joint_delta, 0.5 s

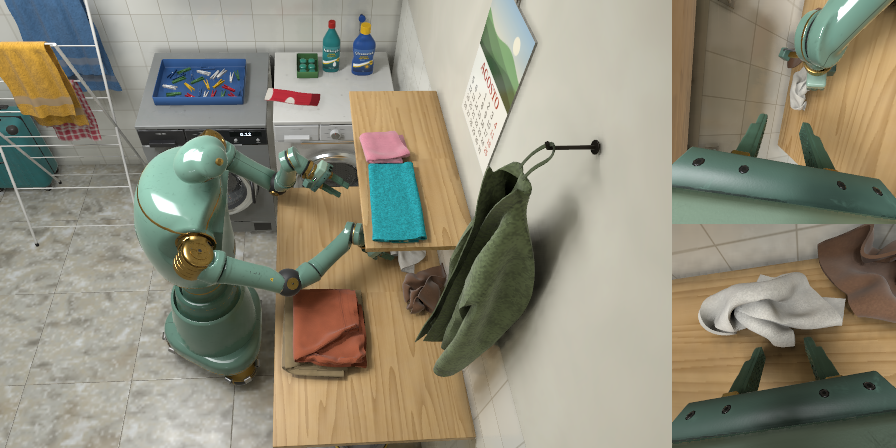R joints 70 6 -56 60 44 -72 57, 733 -46 877, 68 12 -72, 17 -98 -1, 55. L joints 54 3 -27 126 56 -131 -16, 557 71 1097, 84 -25 -49, -49 4 -87, 46. Torso joints 272. Base. Camera 423 -1104 2450, 6 60 -80, 100 -6 3

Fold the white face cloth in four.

R508480494444485545477497 L500501500500500501499500 B500500500
